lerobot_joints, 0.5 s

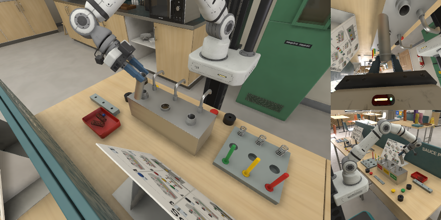R joints 17 43 80 33 92 40, 597 -35 279, -31 66 -69, -91 -41 2, 31. Torso joints 580. Base. Camera 903 322 556, -55 -46 -70, -63 78 -2
{"j1.pos": 16.7, "j2.pos": 42.6, "j3.pos": 79.7, "j4.pos": 32.8, "j5.pos": 92.3, "j6.pos": 40.4, "grip.pos": 29, "t1.pos": 580.2, "forward.pos": 0.0, "left.pos": 0.0, "turn_left.pos": 0.0}

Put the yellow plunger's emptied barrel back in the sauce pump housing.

{"j1.pos": 14.2, "j2.pos": 43.2, "j3.pos": 84.8, "j4.pos": 39.5, "j5.pos": 99.4, "j6.pos": 35.8, "grip.pos": 0, "t1.pos": 580.3, "forward.pos": -0.1, "left.pos": 0.0, "turn_left.pos": 0.0}
